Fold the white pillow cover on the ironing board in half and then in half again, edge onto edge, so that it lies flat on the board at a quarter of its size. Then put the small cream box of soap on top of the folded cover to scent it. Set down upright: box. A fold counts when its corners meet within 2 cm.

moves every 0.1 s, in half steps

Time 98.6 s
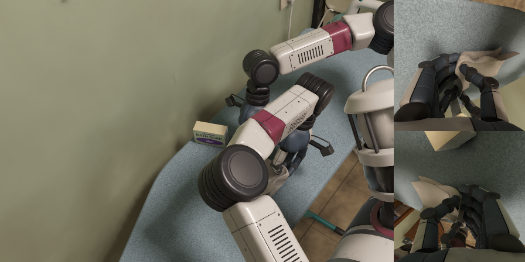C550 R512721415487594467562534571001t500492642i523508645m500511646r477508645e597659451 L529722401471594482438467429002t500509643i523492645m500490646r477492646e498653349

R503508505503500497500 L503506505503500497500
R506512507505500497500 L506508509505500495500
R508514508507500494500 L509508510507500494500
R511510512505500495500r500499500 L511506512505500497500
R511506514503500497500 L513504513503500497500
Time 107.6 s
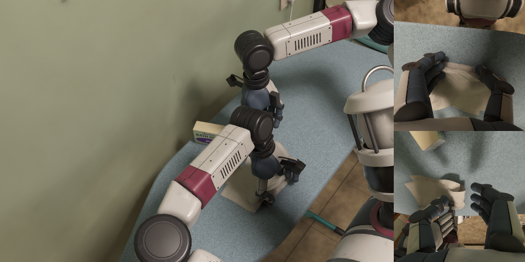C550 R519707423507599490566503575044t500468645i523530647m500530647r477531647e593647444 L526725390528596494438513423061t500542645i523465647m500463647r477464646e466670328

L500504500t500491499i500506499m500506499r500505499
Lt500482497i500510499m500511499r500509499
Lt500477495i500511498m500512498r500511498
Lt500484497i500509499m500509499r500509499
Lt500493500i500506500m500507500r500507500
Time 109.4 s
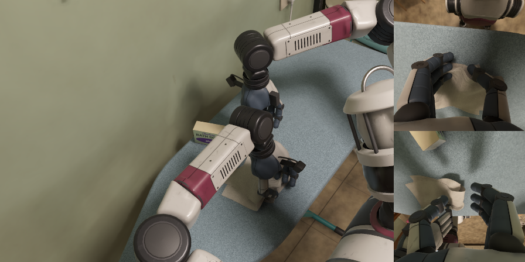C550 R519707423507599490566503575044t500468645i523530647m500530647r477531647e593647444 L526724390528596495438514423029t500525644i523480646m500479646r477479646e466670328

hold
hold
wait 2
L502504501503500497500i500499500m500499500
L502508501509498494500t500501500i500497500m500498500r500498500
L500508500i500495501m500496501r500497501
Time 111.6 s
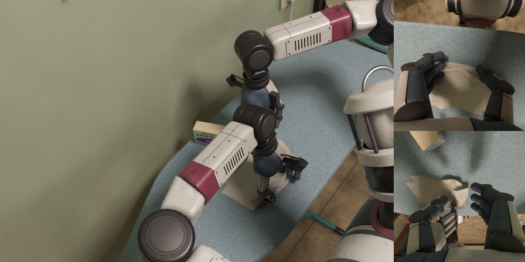C550 R519707423507599490566503575044t500468645i523530647m500530647r477531647e593647444 L528725392526596494437512423064t500544645i523463647m500463647r477461646e467669330

L500506502500502500500t500511499i500496500m500496500r500492500
L500504500500502500500t500511499i500495500m500494500r500491500
L500504500t500509500m500494500
L500504502498500500500i500501500m500499500r500496500
Lt500493501i500505500m500505500r500505500
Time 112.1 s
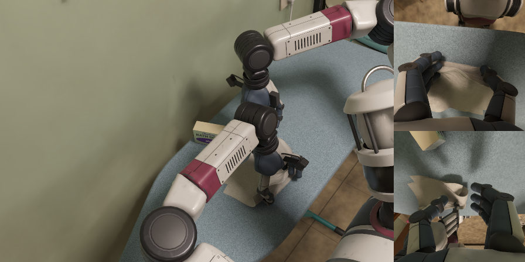C550 R519707423507599490566503575044t500468645i523530647m500530647r477531647e593647444 L528725392526596493437511423076t500552645i523458647m500457647r477452647e468669331

Lt500481499i500510499m500511499r500512499
Lt500469496i500514498m500515498r500517499
Lt500471495i500513498m500514498r500516499
Lt500482497i500511499m500511499r500513499
Lt500494499i500508500m500508500r500510499
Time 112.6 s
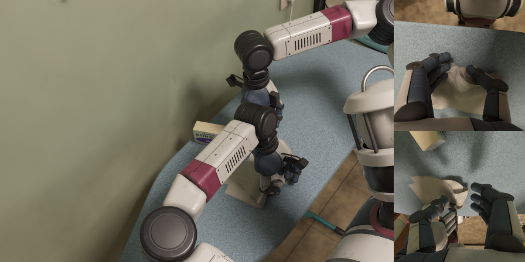C550 R519707423507599490566503575044t500468645i523530647m500530647r477531647e593647444 L528725392526596493437511423028t500522642i523476645m500476645r477471645e468669331

Lt500501502r500507500
Lt500505502i500502501m500502501r500504501
Lt500505502r500502501
Lt500503501i500501501m500501501r500502500
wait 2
L500496500t500497500i500502500m500502500r500504500
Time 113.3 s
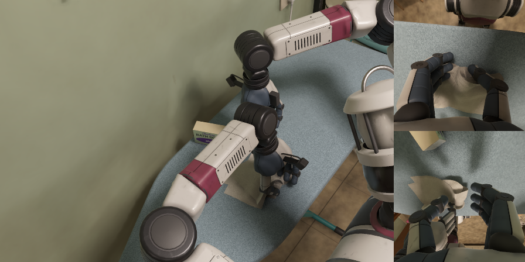C550 R519707423507599490566503575044t500468645i523530647m500530647r477531647e593647444 L528725392526596493437512423028t500526644i523480646m500480646r477474646e468669331

L500490498i500502500
L495476497t500498500
L490464494t500500501
L480456486506500507500i500499500m500499500
R500500500500498500500 L468454477511500514500t500502500i500496500m500496500r500498500
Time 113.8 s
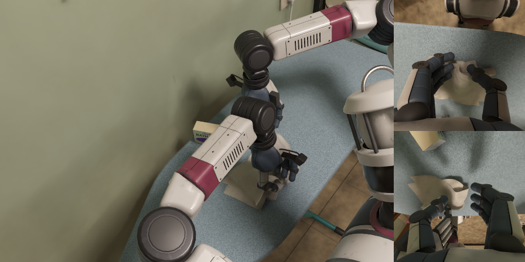C550 R519707423507599490566503575044t500468645i523530647m500530647r477531647e593647444 L525718391524597494437511424025t500524644i523482646m500481646r477478646e467665328

R501496496500488500500 L452450464515500519500t500504501i500492501m500492501r500495501e482458443
R502490489502474501500 L440444455518500523500t500502501i500494501m500495501r500497501e477462429
R502486483505460503500 L428448449515500519500t500505500i500493500m500494500r500495500e475470422
R503482479507450503500 L420460449510500514500t500502500i500497500m500497500r500498500e472484418
R504480474507440504500 L414470450t500504500i500496500m500496500r500497500e473498420
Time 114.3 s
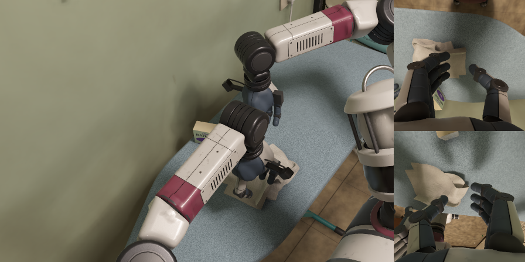C550 R520704420507600495543501590044t500468645i523530647m500530647r477531647e592646443 L509705379508599508435511425038t500529645i523473647m500473647r477473647e461656308

R505486468506434507500 L412478451r500498500e473510422
R502490465504432507500 L412484451r500498500e476516425
R501492463504432507500 L415486452t500502500i500498500m500498500r500498500e481514430
R499496463504434507500 L422488459e486514442
R500498465502434508500 L434488466e491512453
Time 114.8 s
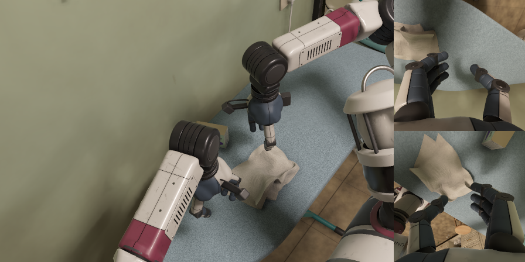C550 R520701411501600503482497598044t500468645i523530647m500530647r477531647e592646442 L486700367508599508435511425043t500531645i523470647m500470647r477470647e455660289

R499500463500432508500 L450490473
R499502463500432508500 L462494478
R500502465498432509500e498516509 L477498489
R500502465496432509500e496522511 L491500498500500502500
R500504465496432507500e493526512
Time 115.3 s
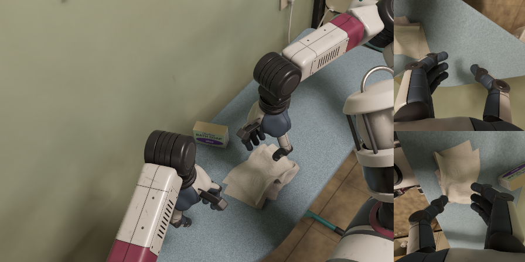C550 R520701402492600501432494573044t500468645i523530647m500530647r477531647e591649444 L477699362508599508435511425044t500532645i523470647m500470647r477470647e454661283

R498502464496434507500e492520508
R498506464494434508500e490524509
R496510468493432506500e489532513
R498510467493432504500
R498510466493432504500
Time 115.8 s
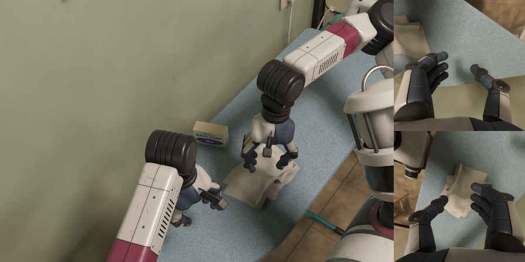C550 R519703393489599490402491520044t500468645i523530647m500530647r477531647e588655446 L477699362507599508435511425044t500532645i523470647m500470647r477470647e454661283

R496516468491432504500
R495520472490432502500e472538505
R496524474490432500500e466546504
R496526474490432500500e465544500
R497526478492438500500e466536496
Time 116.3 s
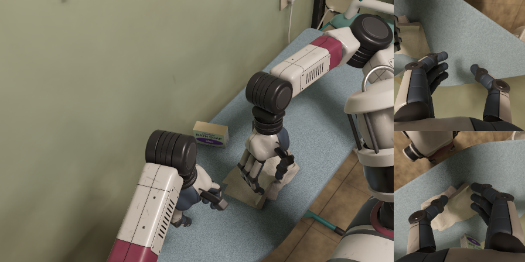C550 R518708385498597476409488460044t500468645i523530647m500530647r477531647e580665447 L477699362507599508435511425044t500532645i523470647m500470647r477470647e454661283

R496522482494448499500e468528493
R497518486496460499500e474522494
R498514492496470499500
R501506494498484500500
R499502496500494500500
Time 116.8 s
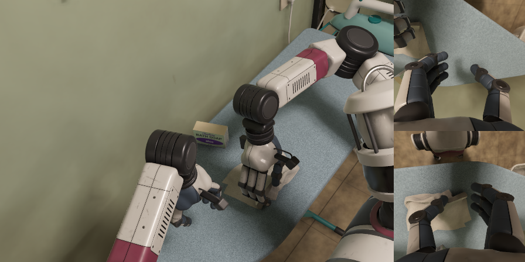C550 R518713381508596472432485428044t500468645i523530647m500530647r477531647e574670446 L477699362507599508435511425044t500532645i523470647m500470647r477470647e454661283

hold
hold
R501506504500506500500t500502500i500498500m500498500r500498500 L500500500
R501512504500512500500t500505500i500495500m500495500r500495500
R499520506500516500500
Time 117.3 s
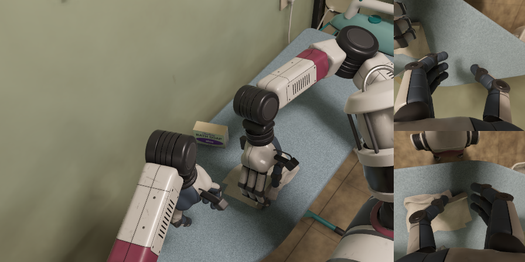C550 R518714381508596472429485431041t500470645i523529647m500529647r477529647e575671446 L477699362507599508435511425044t500532645i523470647m500470647r477470647e454661283

R498524509500518500500t500505500i500495500m500495500r500495500
R497528507500516500500i500499500m500499500r500499500
R499530506500514500500i500498500m500498500r500498500
R501530504t500503500e506520507
R500526502t500501500i500500501m500500501r500500501
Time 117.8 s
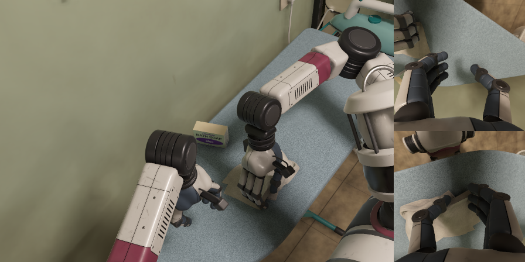C550 R517720383504596472421486440032t500474645i523525647m500524647r477525646e577674448 L477699362507599508435511425044t500532645i523470647m500470647r477470647e454661283

R498518500i500499500m500499500r500499500
R500512498t500499500
Rm500499500
R500502500
hold
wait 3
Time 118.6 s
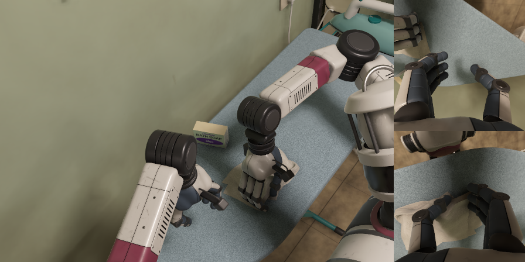C550 R517724383504596472421486440031t500475645i523524647m500524647r477524647e577675448 L477699362507599508435511425044t500532645i523470647m500470647r477470647e454661283

R500504500500502500500
R500508500500504500500
hold
R500506500
R500504500
